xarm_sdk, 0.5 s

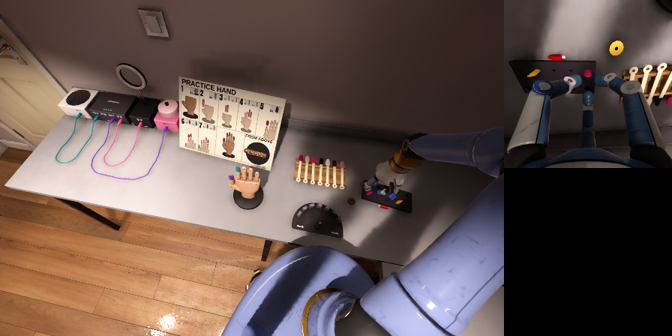R 546 6 80, 0 0 -100, 28 96 0, 24, tips 0 -20 147, 17 10 147, -17 10 147. Base. Head 33 59. Camera -3 188 825, 43 28 -86, 54 -84 0
arm.set_servo_cartesian([546.1, 6.3, 80.4, -179.9, -0.1, 163.9])
arm.set_gripper_position(141)
arm.move_thumb(0.0, -19.9, 146.9)
arm.move_index(17.4, 9.8, 146.6)
arm.move_middle(-16.8, 9.8, 146.7)
base.move(0.0, 0.0, 0.0)
head.move(33.0, 59.1)

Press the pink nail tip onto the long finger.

arm.set_servo_cartesian([545.1, 6.7, 52.0, -179.9, -0.1, 163.4])
arm.set_gripper_position(139)
arm.move_index(17.3, 9.8, 146.6)
arm.move_middle(-17.1, 9.9, 146.9)
base.move(0.0, -0.1, 0.0)
